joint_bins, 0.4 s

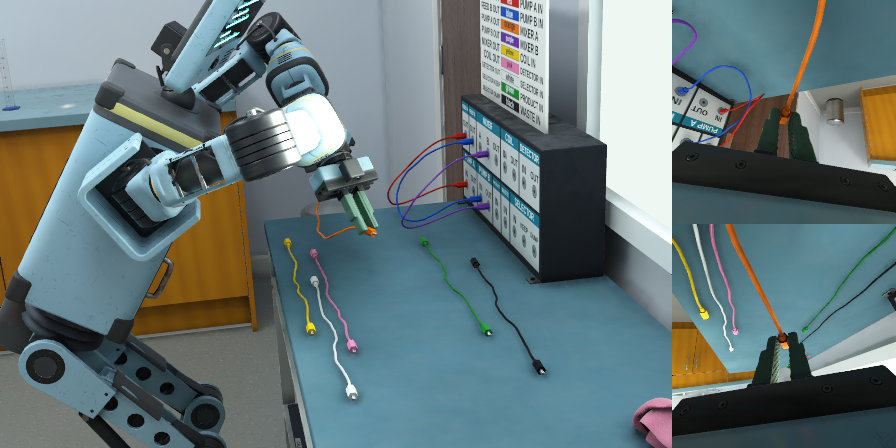R joints 156 50 -113 129 -99 110 -46, 453 -325 995, 29 -58 -76, 90 44 0, 13. L joints 158 0 -109 102 -80 100 -37, 460 41 1001, 39 51 -77, -79 62 1, 13. Torso joints 341. Base. Camera 220 -1929 1540, 11 94 -32, 99 -13 -6

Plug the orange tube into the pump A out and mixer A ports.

128 107 141 107 121 106 78 0 128 153 125 123 92 102 52 0 128 128 128 128
